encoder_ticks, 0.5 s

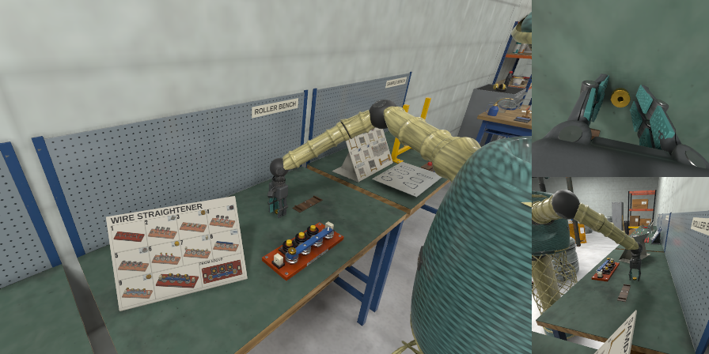R joints 102 54 47 89 -81 -58 -39, 767 -452 20, 0 0 -100, 94 -35 0, 49. Torso joints 775. Base. Camera 290 603 808, 41 -79 -46, -88 -47 2
3206,2660,2587,3063,1124,1393,1601,49,775,0,0,2048

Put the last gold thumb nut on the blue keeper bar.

3208,2658,2586,3063,1123,1392,1603,17,775,0,0,2048
